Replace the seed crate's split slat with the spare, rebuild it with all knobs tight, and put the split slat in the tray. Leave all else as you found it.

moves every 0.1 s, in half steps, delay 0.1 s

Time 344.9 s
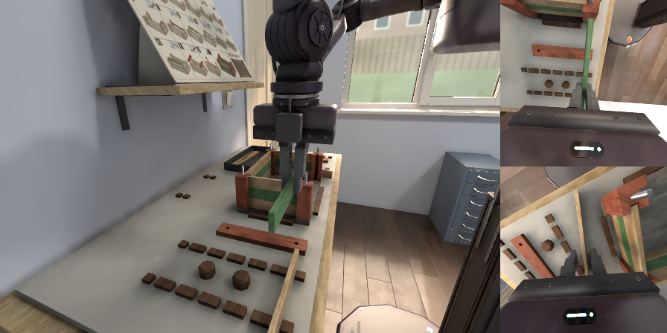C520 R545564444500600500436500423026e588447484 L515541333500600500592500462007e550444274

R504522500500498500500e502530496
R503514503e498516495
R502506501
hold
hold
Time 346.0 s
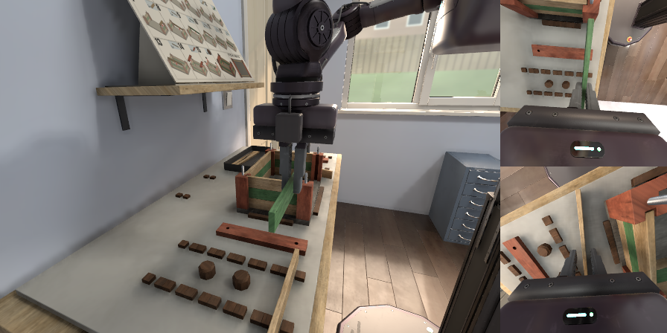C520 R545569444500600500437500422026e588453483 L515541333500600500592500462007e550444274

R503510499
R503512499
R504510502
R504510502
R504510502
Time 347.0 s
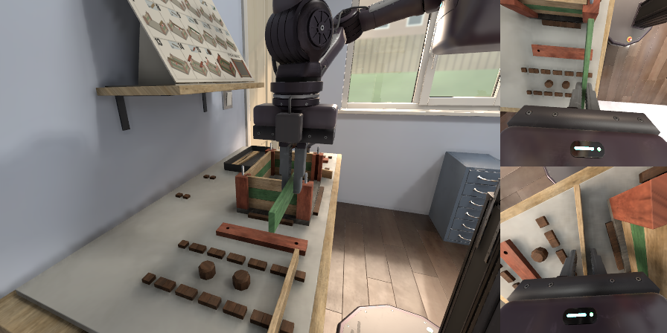C520 R545575444500600500437500422026e588457482 L515541333500600500592500462007e550444274

hold
hold
R504498502500500500474
hold
hold
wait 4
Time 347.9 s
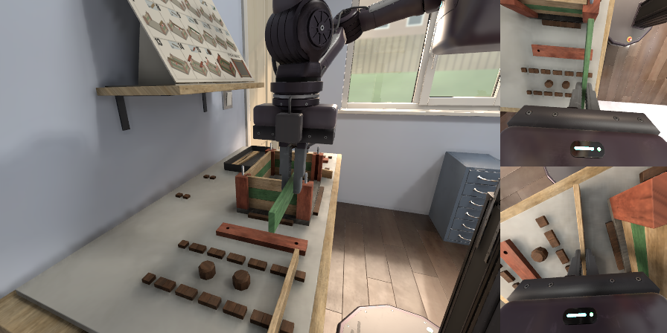C520 R545575444500600500437500422007e588457482 L515541333500600500592500462007e550444274

hold
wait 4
R504490500
R504476500
R503456503
R505440504
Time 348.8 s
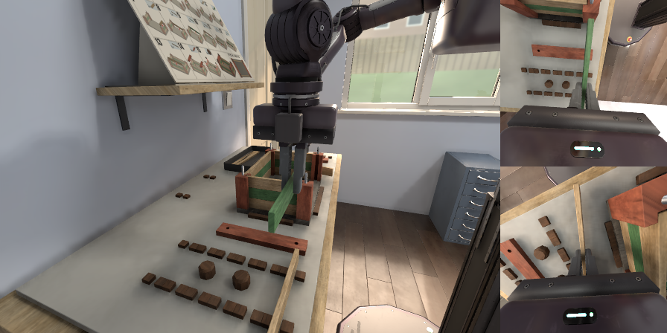C520 R545572444500600500437500422007e588455482 L515541333500600500592500462007e550444274

R504432502
R506430501500502500500
R508428497500504500500e504456511
R510430492500508500500
R511434485500518500500
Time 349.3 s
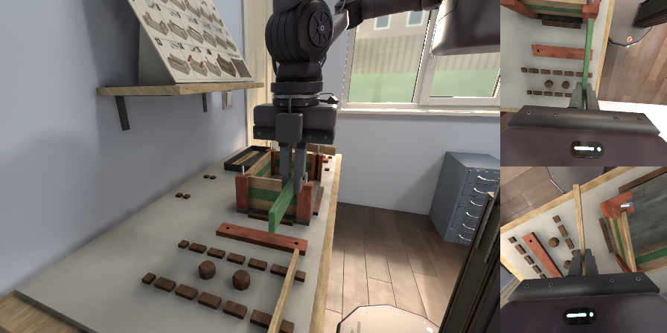C520 R546553444500600500436500424007e591444487 L516541333500600500592500462007e550445273

R510440478501528498500
R509454471501532498500
R504470462500534500500
R501484454500536500500
R498496451500534500500
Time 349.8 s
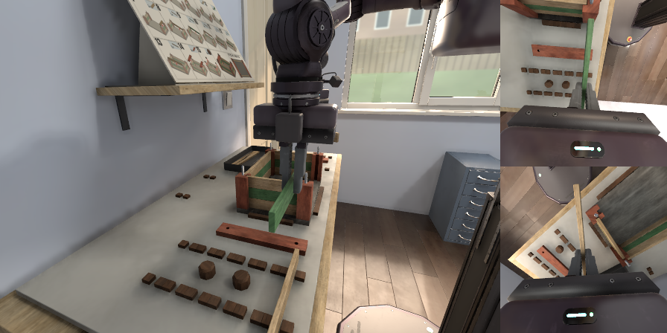C520 R547540435500600500417500445007e591439487 L515541333500600500592500462007e550445273

R497500450500534500500
R496500452500536500500
R496498452499536502500
R498498453499536502500e476510467
R497498454500536500500e474500461
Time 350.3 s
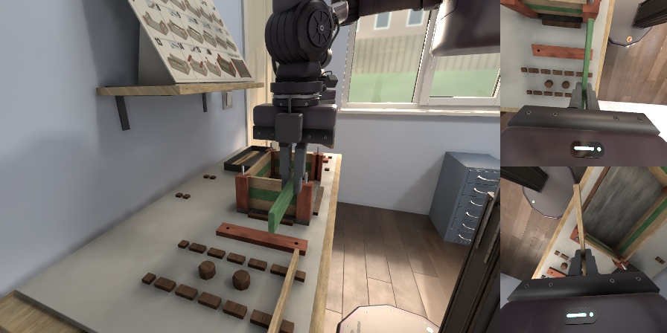C520 R546540421500600500403500476007e584444479 L515541333500600500592500462007e550445273

R497500454498534499500e472492461
R495500454500534500500e477498459
R492496455499536502500e478506461
R493498453499536502500e479504459
R495500454500536500500e478492452
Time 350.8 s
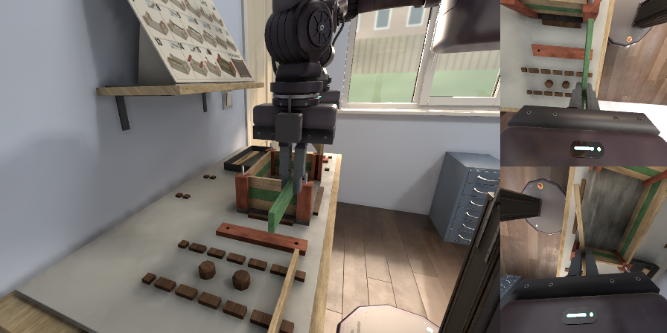C520 R543540408500600500401500510007e578444469 L515542333500600500592500462007e549443274

R495498454500534500500e479486451
R495500454500530500500e481490451
R493506457500522500500e483502455
R494510464500512500500e487510461 Le494498504
R495516478499506502500
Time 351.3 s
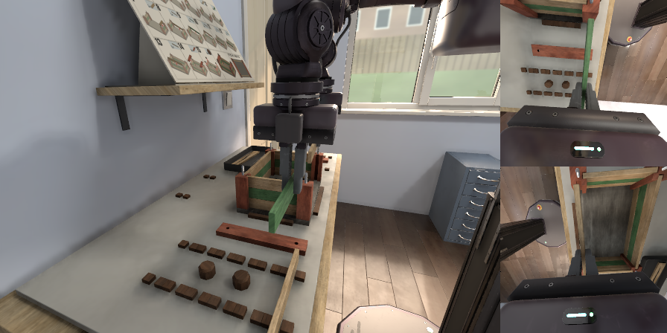C520 R541541396500600500407500536007e573442456 L515542333500600500592500462007e550445274

R497520488
R502522496
R504520500
R505516503
R504510502
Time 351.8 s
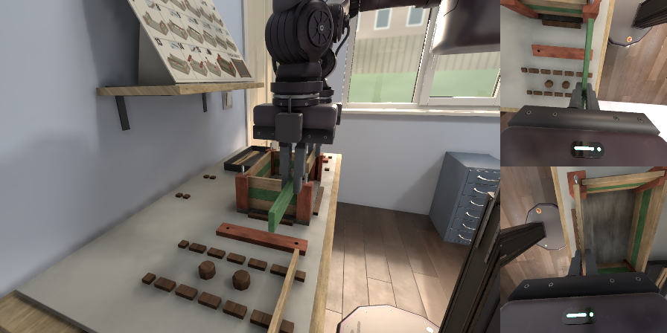C520 R540547393500600500407500538007e572446452 L515541333500600500592500462007e549444274

hold
hold
hold
R501502498
R500506496
R502506496
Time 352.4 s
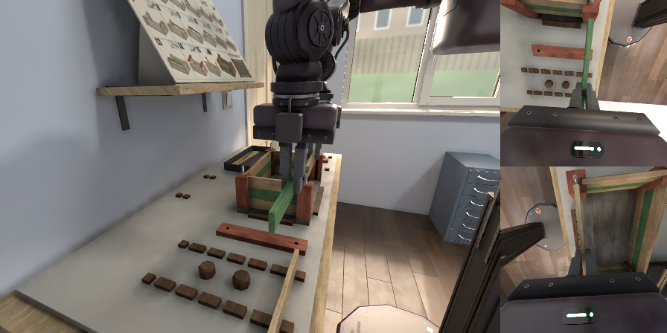C520 R540549393500600500407500538007e572447452 L515541333500600500592500462007e549444274

R503500499500498500500
hold
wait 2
R504500502
hold
R504502502
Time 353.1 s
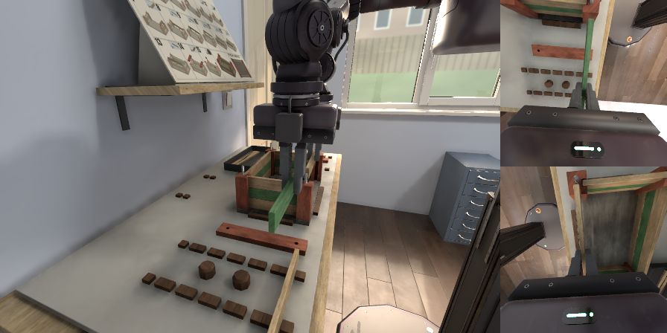C520 R540549392500600500407500537007e572448451 L515541333500600500592500462007e549444274

R502502501
R502502501
R504504502
hold
R504502500
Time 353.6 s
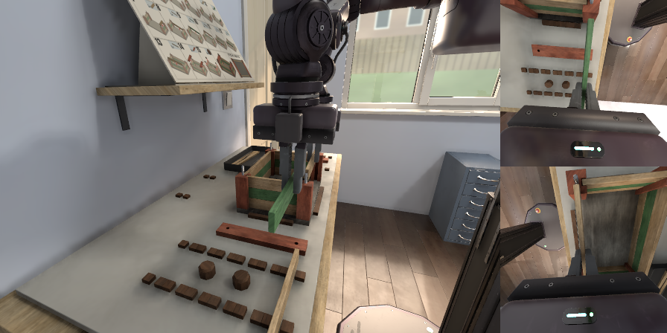C520 R539550392500600500407500537007e572448451 L515541333500600500592500462007e549444274

R504504500
R504508502
R504510502
R504510502
R504510502
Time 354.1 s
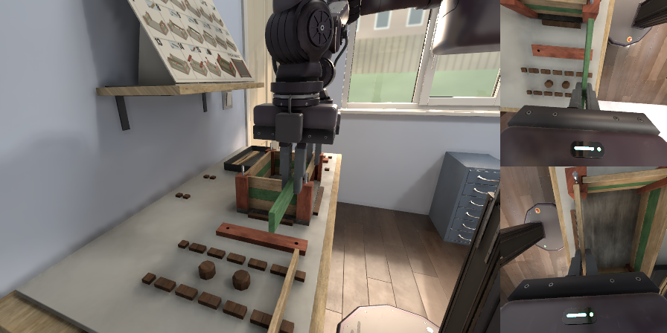C520 R540552392500600500407500537007e572449451 L515541333500600500592500462007e549444274

R504510502
R502510501
R502510501
R502510501
R504510502
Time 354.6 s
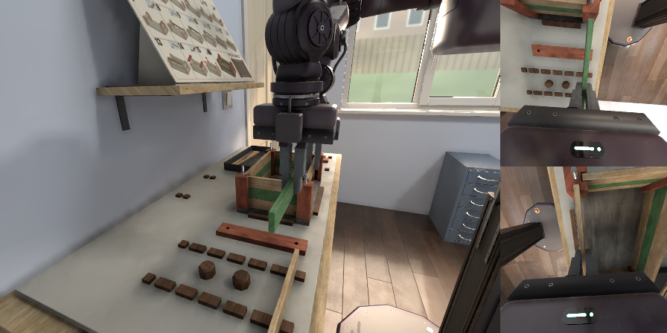C520 R540555392500600500407500537007e572451450 L515541333500600500592500462007e549444274

R504510502
R502508501
R502508501
R502508501
R504510502
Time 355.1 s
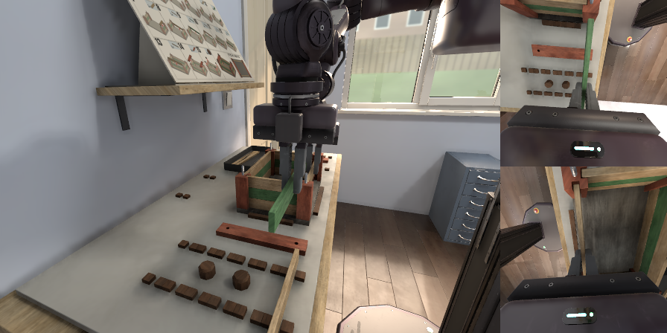C520 R540559392500600500407500537007e572453449 L515541333500600500592500462007e549444274

R504510500
R504510500
R504510502e503520497
R504510502e504522500
R504510502
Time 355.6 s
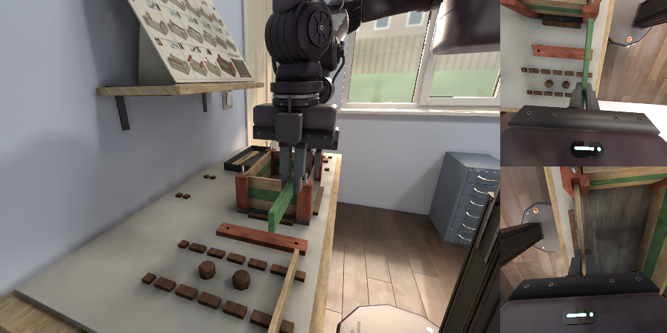C520 R540562392500600500407500537007e572456449 L515541333500600500592500462007e549444274

R504508500
R503508499
R502510501
R502510501
R504510502
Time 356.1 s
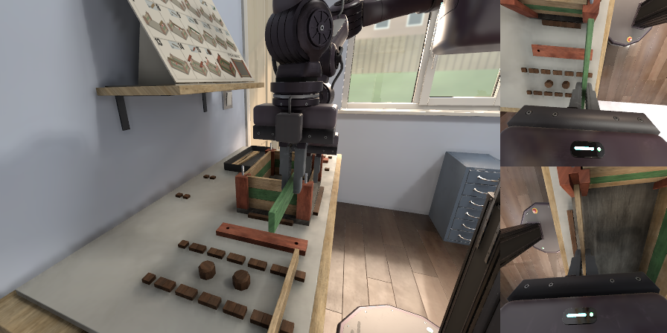C520 R540565392500600500407500537007e573459448 L515541333500600500592500462007e549444274

R504510502
R502510501e504520495
R502510501e506526496
R504510502e504518495
R504510502
